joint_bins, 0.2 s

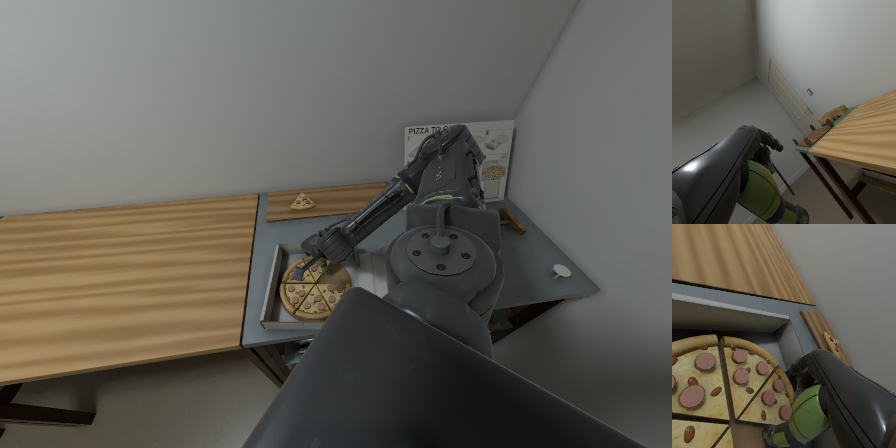R joints 75 82 -123 129 11 -61 95, 332 -376 840, -4 -13 -99, 96 -28 0, 45, tips 15 6 125, 15 89 126, 7 44 67, -9 41 60, -21 40 54. L joints 52 67 -90 136 -29 -86 103, 459 279 1002, 68 19 -71, -68 -18 -71, 57, tips 15 2 125, 15 -96 126, 6 -44 74, -10 -40 66, -21 -39 60. Torso joints 475. Base. Head -57 47. Camera 65 -68 1443, 37 -58 -73, -84 -54 0

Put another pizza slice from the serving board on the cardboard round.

129 129 128 129 129 127 127 124 128 127 128 128 129 128 128 128 128 128 128 128 128 128 128 128 128 128 128 128 128 128 151 128 128 128 128 128 128 128 128 128 128 128 128 128 128 128 128 128 128 128 128 128
